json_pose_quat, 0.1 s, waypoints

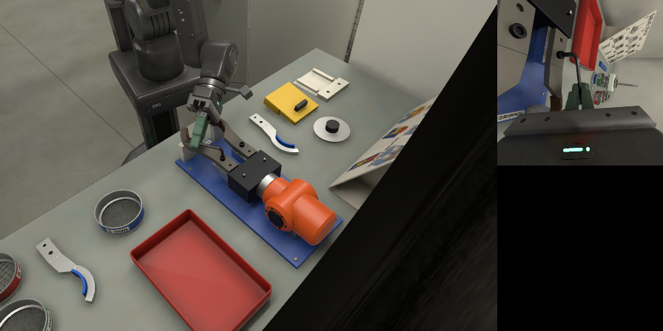R 501 -77 119, 60 -63 -50, 34 -36 87, 5. Base. Camera 1059 -277 723, -55 34 -76, 51 86 2
{"arm": {"position": [0.501, -0.077, 0.119], "rotation": [0.466, 0.804, 0.320, 0.185], "gripper": 0.005}, "base": [0.000, 0.000, 0.000]}

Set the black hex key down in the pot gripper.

{"arm": {"position": [0.511, -0.086, 0.119], "rotation": [0.445, 0.765, 0.404, 0.231], "gripper": 0.000}}
